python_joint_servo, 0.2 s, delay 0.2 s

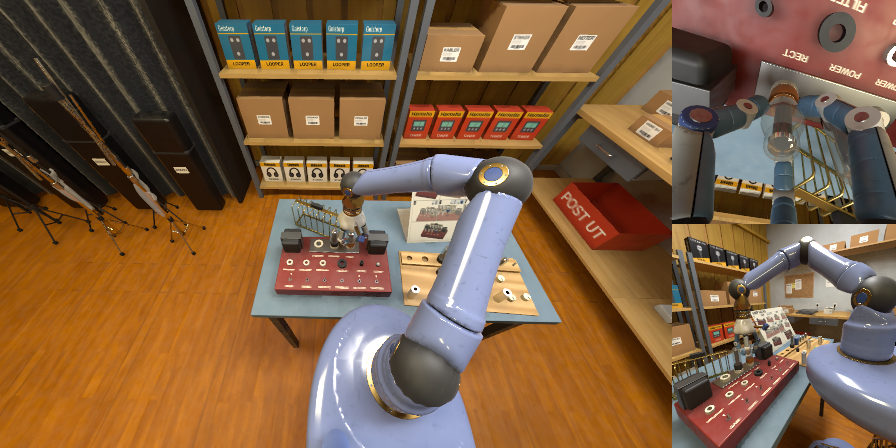R joints 34 53 66 112 -59 60 -15, 476 98 121, -1 -2 -100, 26 97 -2, 30, tips 0 -24 146, 20 11 146, -19 11 146. Torso joints 595. Base. Head 0 52. Camera 16 151 792, 61 0 -79, 0 -100 0
arm.servo_j([0.599, 0.926, 1.153, 1.947, -1.032, 1.044, -0.260])
arm.gripper.move(0.030)
arm.move_thumb(0.000, -0.024, 0.146)
arm.move_index(0.020, 0.011, 0.146)
arm.move_middle(-0.019, 0.011, 0.146)
torso.move(0.595)
base.move(0.000, 0.000, 0.000)
head.move(0.001, 0.909)

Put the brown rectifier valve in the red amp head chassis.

arm.servo_j([0.607, 0.914, 1.168, 1.942, -1.013, 1.058, -0.273])
arm.gripper.move(0.036)
arm.move_thumb(0.000, -0.027, 0.146)
arm.move_index(0.023, 0.013, 0.146)
arm.move_middle(-0.021, 0.012, 0.146)
